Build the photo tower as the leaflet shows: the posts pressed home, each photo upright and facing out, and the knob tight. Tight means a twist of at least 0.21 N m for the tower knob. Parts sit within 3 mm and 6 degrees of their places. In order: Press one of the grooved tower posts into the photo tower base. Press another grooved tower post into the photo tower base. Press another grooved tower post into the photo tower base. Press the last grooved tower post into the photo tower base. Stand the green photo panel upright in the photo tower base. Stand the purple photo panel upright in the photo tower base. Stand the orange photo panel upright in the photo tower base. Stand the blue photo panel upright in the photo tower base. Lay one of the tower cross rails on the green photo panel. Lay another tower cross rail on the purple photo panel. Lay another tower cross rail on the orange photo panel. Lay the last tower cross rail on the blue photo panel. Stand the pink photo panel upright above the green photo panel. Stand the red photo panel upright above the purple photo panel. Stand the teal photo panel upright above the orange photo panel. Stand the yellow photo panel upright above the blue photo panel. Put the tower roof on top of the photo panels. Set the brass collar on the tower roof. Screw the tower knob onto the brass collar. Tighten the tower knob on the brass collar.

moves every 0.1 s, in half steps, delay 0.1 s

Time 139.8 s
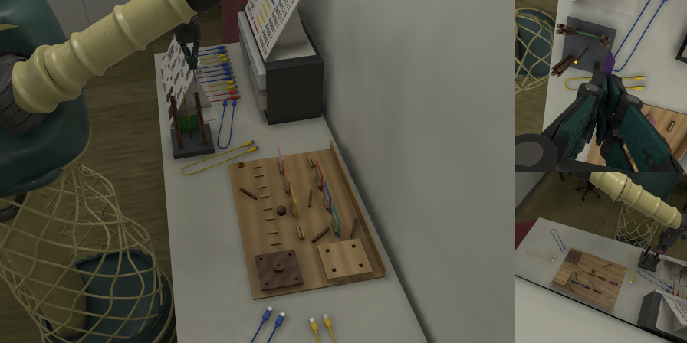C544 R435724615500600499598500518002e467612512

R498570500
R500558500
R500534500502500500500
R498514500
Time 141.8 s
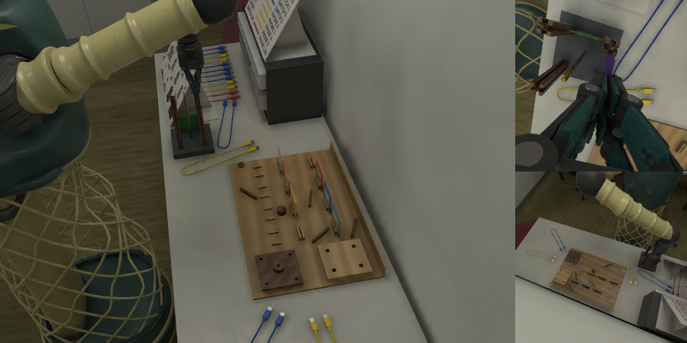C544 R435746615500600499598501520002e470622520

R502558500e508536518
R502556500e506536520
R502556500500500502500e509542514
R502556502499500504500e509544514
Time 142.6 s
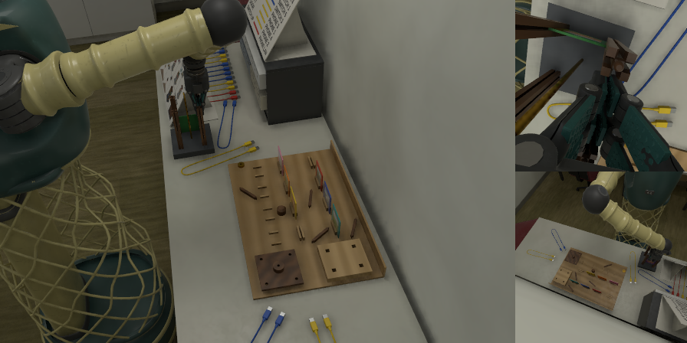C544 R436772615495600498598505520002e474642526

R502546500
R502538500
R500528498
R500520498
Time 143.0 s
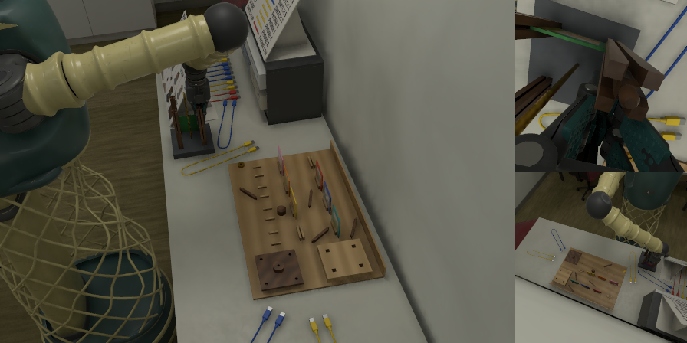C544 R436781615495600498598505520002e474647529

R500510500
hold
hold
R500500500500500502514
R500500500500500502512e504510493
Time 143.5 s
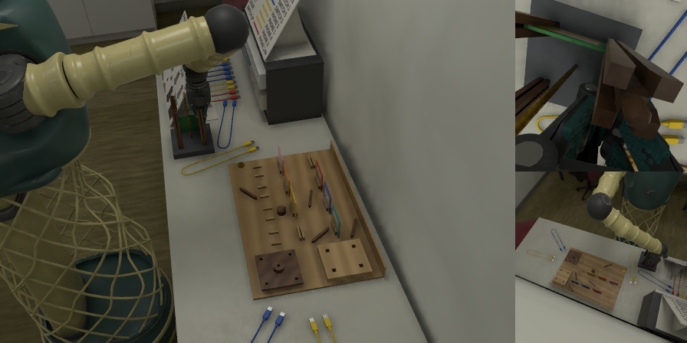C544 R436782615495600498598505520002e474648529

hold
hold
R500494500
R500482502
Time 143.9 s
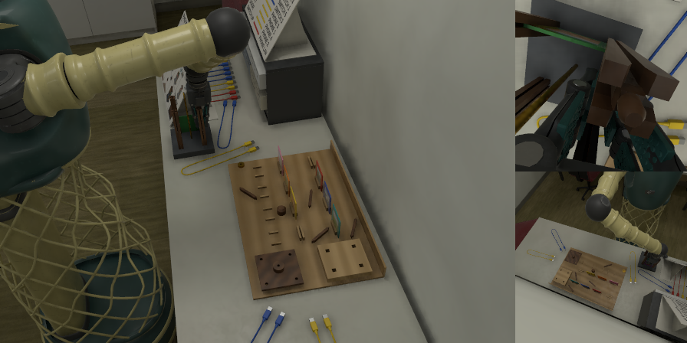C544 R436782615494600498598506520018e475648529

R500458502
R498432498e497456479
R498408500e494442472
R497396503e492438472
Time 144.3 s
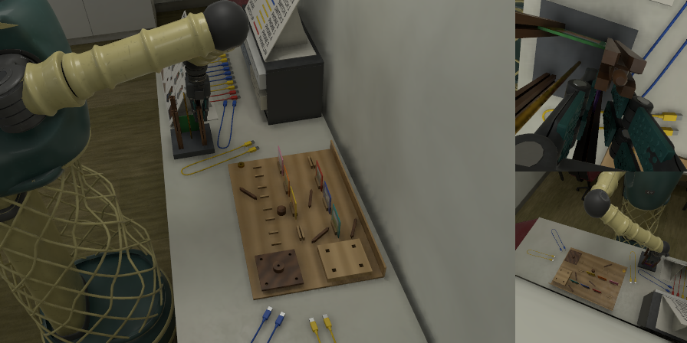C544 R436771615495600498598506520018e474639525

R499392506e487432475
R495394503e485434474
R496396499498500500522e487442468
R499404496e490450465
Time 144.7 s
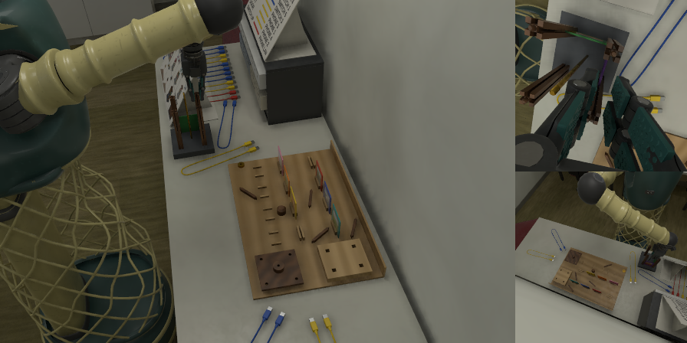C544 R435747615495600498598505519018e471625518

R511418486e491458459
R526436475e495466450
R541454464500500500500e499480440
R558470454e501488431
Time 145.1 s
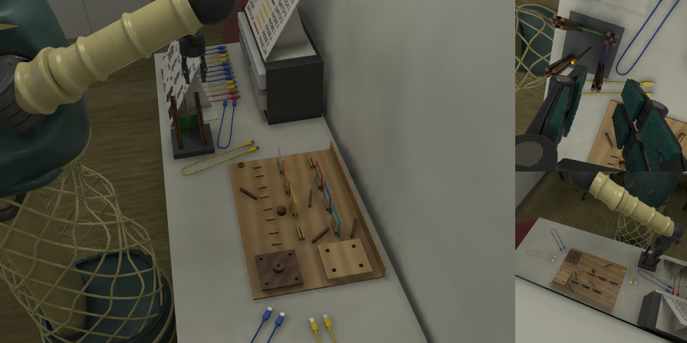C544 R439731611495600498598505519040e470617507

R568496444e506504428
R574522435500500498500e511520427
R577538433e510526428
R575542431498502498500e508526430
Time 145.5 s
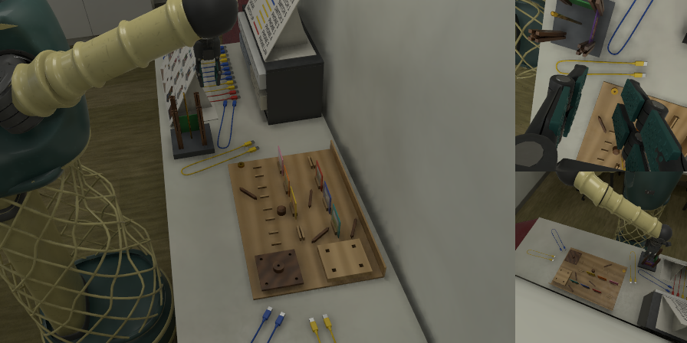C544 R454731598496600499598504519040e472620491

R573540433e506528436
R575542433e504528437
R574544435500500498500e503530443
R572542436e501528443
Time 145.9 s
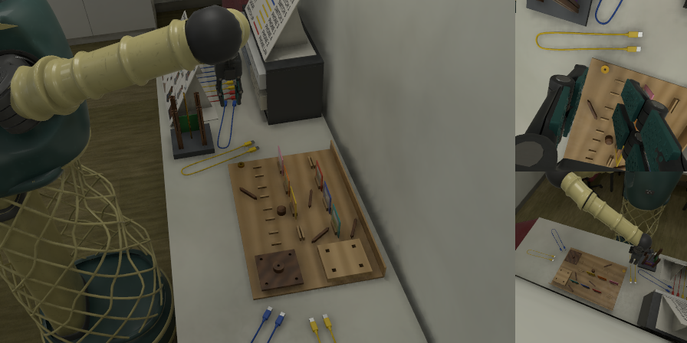C544 R471741584496600499598504519040e473627477

R572542436501502496500e500528447
R572544436e499530449
R572544434e499530452
R572540434e496528454
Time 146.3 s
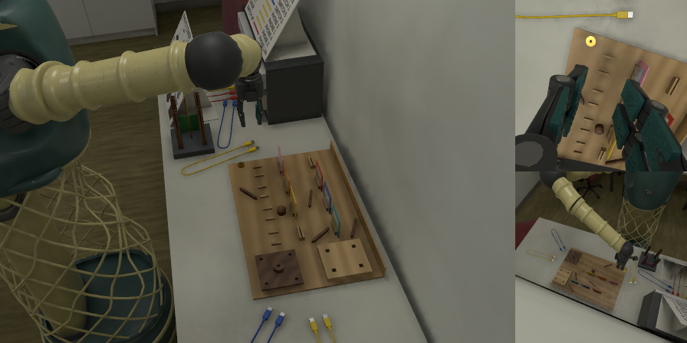C544 R487750570498600499598502518040e473634465

R572538434501500496500e495528458
R572536436e495528460
R564540443e498530471
R551546456498502498500e502532482
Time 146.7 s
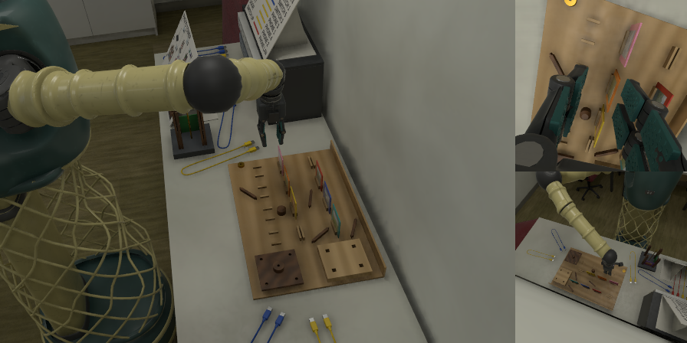C544 R503759555499600500598501518040e472640456

R535554471e505532495
R520560484e507534504
R510556492500500498500
R507542497
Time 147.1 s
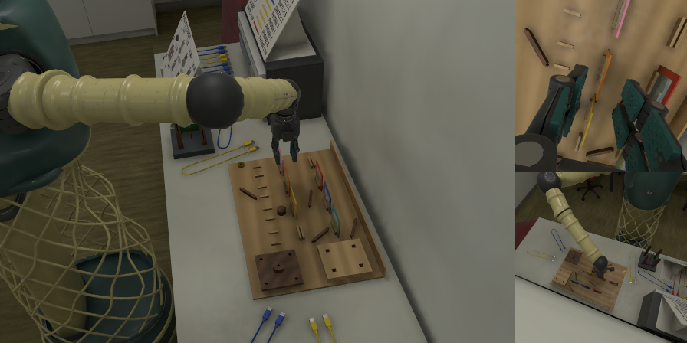C544 R510771550499600499598501517040e474648457

R502524500
hold
hold
hold
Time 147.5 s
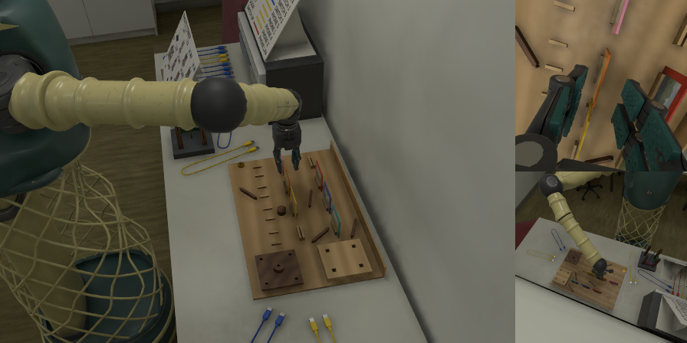C544 R511776549500600500598500517040e474649457

hold
R500512500
R498526500
R496538499e505524505
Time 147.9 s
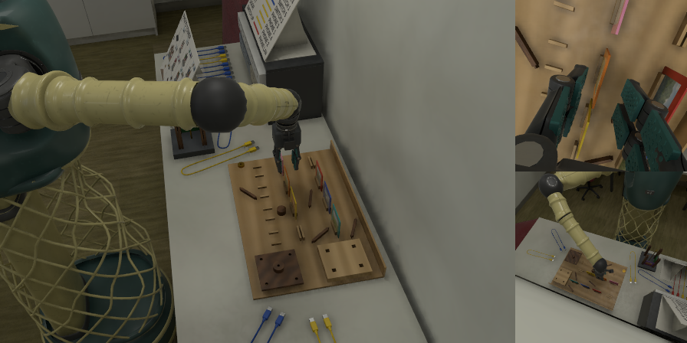C544 R511777549500600500598500517040e474650458

R498540500500498500500e505528505
R500534500
R500524502
R500510502
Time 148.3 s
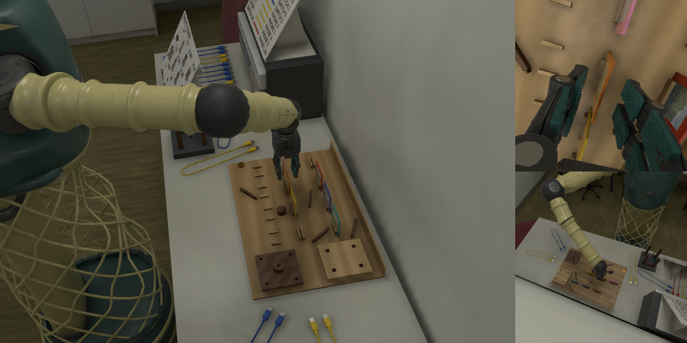C544 R511786549500600500598501518040e476655460

hold
hold
R500498500500500500460
R500500500
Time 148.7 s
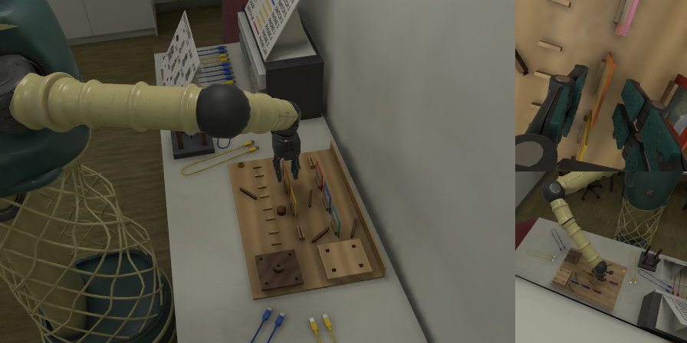C544 R511787549500600500598500518040e476655460

hold
hold
hold
hold
